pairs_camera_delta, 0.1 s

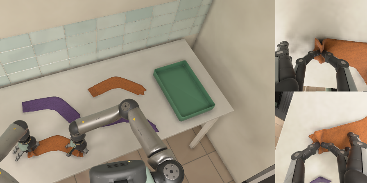R -339 344 1572, -12 54 84, -88 -45 16, 0, tips 0 -11 143, 23 78 145, 0 6 143, -23 78 145. L -612 335 1542, -12 53 84, 87 -36 35, 0, tips 0 9 145, 23 -91 139, 0 -8 146, -23 -91 139. Base. Camera 2364, 11 -53 -84

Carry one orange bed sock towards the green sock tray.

R: position x=+8 y=-23 z=-23 thumb thumb_x=+0 thumb_y=+22 thumb_z=-12 index index_x=+0 index_y=+0 index_z=+0 middle middle_x=+0 middle_y=-30 middle_z=-20 ring ring_x=+0 ring_y=+0 ring_z=+0 | L: position x=+9 y=-23 z=-24 rotation rx=-0.3 ry=-0.1 rz=+0.3 grip=+1 thumb thumb_x=+0 thumb_y=-27 thumb_z=-17 index index_x=+0 index_y=+7 index_z=+4 middle middle_x=+0 middle_y=+41 middle_z=-29 ring ring_x=+0 ring_y=+7 ring_z=+4 | base forward=+0 left=+0 turn_left=+0.0
